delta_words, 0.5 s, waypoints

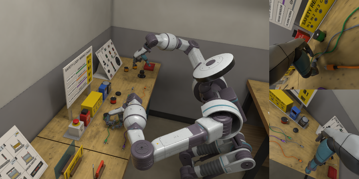R 118 773 1637, 25 96 15, -94 21 26, 83, tips 21 -14 152, 22 125 154, 8 54 93. L -69 1022 1114, -11 90 -42, 98 3 -20, 13, tips 24 -34 133, 26 -82 135, 9 -54 93. Base. Camera 1838, 4 53 85, 100 -8 0

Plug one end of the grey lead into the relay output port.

R right 0 open 1t500500500i500504498m500500500 L down 15 tipaway 0 close 6t500497499i500504499m499500499 B500501500
